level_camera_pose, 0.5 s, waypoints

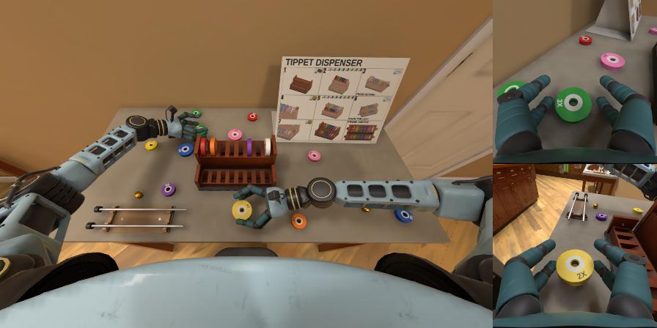R -13 478 141, -93 36 -8, -12 -10 99, 54, tips 19 -35 131, 19 35 131, -19 36 131, -19 -36 131. L -196 506 501, 79 41 45, 50 0 -87, 70, tips 19 43 131, 19 -43 131, -19 -43 131, -19 43 131. Base. Head 0 58. Camera 541, 0 85 53, 100 0 0
R497619285407536492488490599054t500500500i500500500m500500500r500500500 L451626375579541545550500413070t500500500i500500500m500500500r500500500 B500500500 E500500

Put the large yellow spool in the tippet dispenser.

R495613293412547493471459587054t500501500m500493500r500506499 L451627375579541545550500413070r500501500
